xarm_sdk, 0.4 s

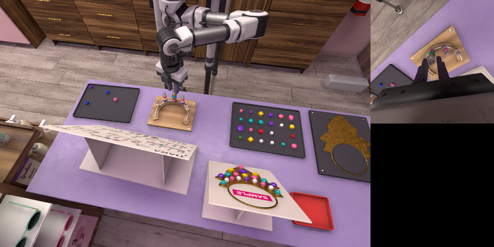R 575 122 107, 0 0 -100, 23 97 0, 22. Base. Camera 1027 354 714, -46 -19 -87, -35 93 -1
arm.set_servo_cartesian([574.9, 121.9, 106.9, -179.9, 0.0, 166.9])
arm.set_gripper_position(171)
base.move(0.0, 0.0, 0.0)

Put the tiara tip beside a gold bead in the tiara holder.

arm.set_servo_cartesian([575.6, 121.2, 107.6, -179.9, 0.0, 154.8])
arm.set_gripper_position(1)
